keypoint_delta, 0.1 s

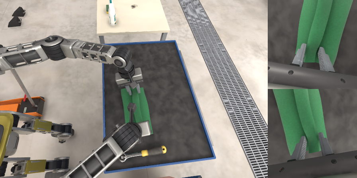R 52 607 139, 27 89 35, 93 -34 14, 32. L 28 611 307, 26 94 -20, -96 24 -15, 32. Camera 648, 4 89 46, 100 -4 0

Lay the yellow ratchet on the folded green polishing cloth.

R511497502513500502518489503 L511496502512500502519490503
